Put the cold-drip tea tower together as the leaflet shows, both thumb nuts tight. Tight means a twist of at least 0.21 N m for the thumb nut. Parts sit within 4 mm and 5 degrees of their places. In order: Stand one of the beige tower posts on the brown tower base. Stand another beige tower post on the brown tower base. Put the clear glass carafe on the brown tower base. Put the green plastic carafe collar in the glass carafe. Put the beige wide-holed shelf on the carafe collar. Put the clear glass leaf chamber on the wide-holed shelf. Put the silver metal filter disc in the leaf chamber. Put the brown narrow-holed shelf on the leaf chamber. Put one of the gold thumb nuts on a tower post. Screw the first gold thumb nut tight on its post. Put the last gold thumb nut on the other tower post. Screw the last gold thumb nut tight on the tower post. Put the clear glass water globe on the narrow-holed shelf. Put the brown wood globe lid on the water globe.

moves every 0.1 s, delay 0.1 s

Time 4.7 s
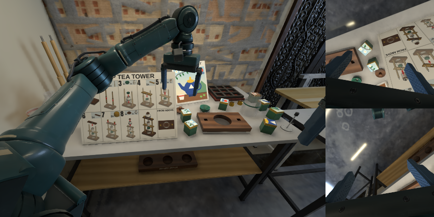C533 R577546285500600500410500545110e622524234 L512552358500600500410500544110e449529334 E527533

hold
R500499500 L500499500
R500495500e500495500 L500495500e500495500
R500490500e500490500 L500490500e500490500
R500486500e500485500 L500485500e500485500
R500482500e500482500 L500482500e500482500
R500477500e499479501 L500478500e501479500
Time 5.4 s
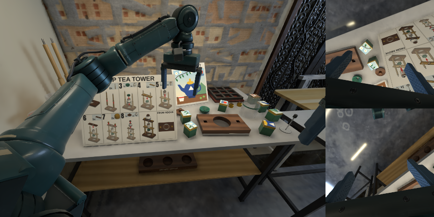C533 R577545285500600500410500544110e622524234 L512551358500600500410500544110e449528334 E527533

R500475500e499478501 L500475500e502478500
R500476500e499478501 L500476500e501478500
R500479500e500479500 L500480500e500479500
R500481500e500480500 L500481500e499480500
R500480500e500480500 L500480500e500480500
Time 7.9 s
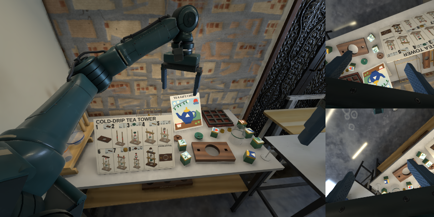C533 R577546285500600500410500545110e622525234 L513552358500600500410500544110e449529334 E527533

L500499500
hold
hold
hold
B506501502
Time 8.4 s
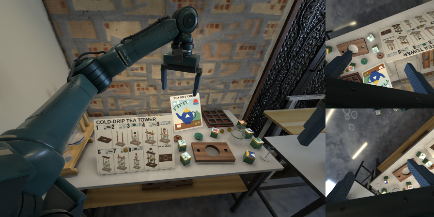C533 R578546285500600500410500545110e622525234 L512552358500600500410500544110e449529334 E527533

B518504507
B532507513
B544510517
B552511520
B556512522
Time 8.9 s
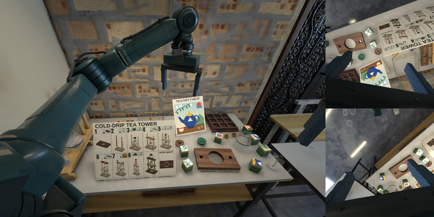C533 R577546285500600500410500545110e622525235 L512552358500600501410500544110e449529335 E527533

B555512522
B550511520
B541509516
B528507512
B514504506
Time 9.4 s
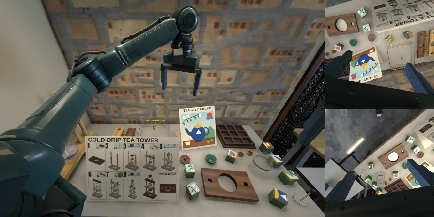C534 R577546285500600499410500545110e622525234 L512552357500600500410500544110e448529333 E527533

hold
hold
hold
hold
hold
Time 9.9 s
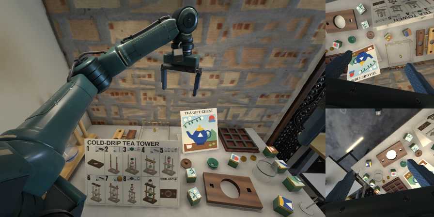C533 R577546285500600500410500545110e622525235 L512552358500600500410500544110e449529335 E527533

hold
hold
L497500500501499500500
L494502500e490496499
L488503500503498500500e482493498
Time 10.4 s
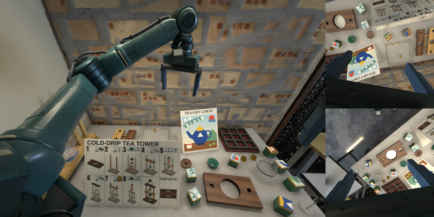C533 R577546285500600500410500545110e622525234 L512552358500600501410500544110e448529334 E527533

L482503500505496500495e476494497
L475504501506495500500e468492494
L469505502507495499492e461489491
L463506502509493499500e456489487
L459507502509492500496e456497486
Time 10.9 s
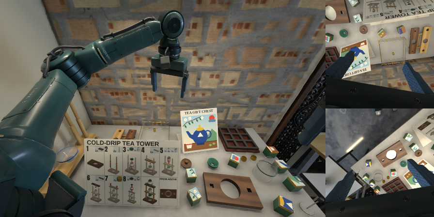C533 R577546285500600500410500545110e622525234 L501554358500599511407496537101e433524331 E527533

L457507502510492500500e457505485
L456508502510492500496e457509483
L456508502510492500500
L456508502511491499496
L456507502511491499500
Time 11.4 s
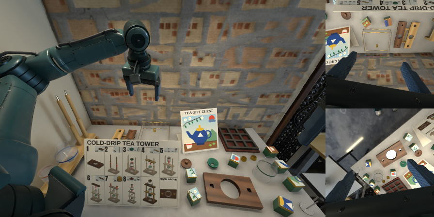C533 R577546285500600500410500545110e622525234 L477558359498595530403491521093e409527322 E527533

L456506502510492500496
L456507502510492500500
L457507503510491500495
L457507503510491500500
L457507503511492500496
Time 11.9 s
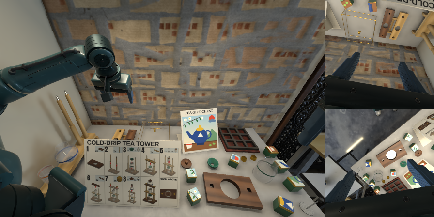C533 R577546285500600500410500545110e622525234 L452562360492587548401490503080e390536307 E527533

L457506502511492500500
L457505501510491500496
L456506501510491500500
L455507501511492500496e484519457
L455506500511492500500e487520457
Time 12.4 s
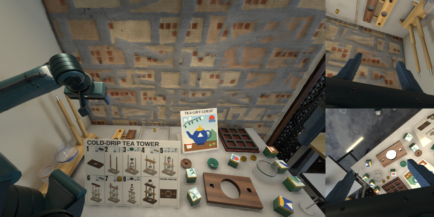C533 R577546285500600500410500545110e622525234 L428566361483576563402491484072e377545286 E527533

L455505500511492499496e491517457
L455506500511491499500e495514460
L456507501510491500496e497512464
L458510505510492500500e499510469
L460514509510492500500e500509475
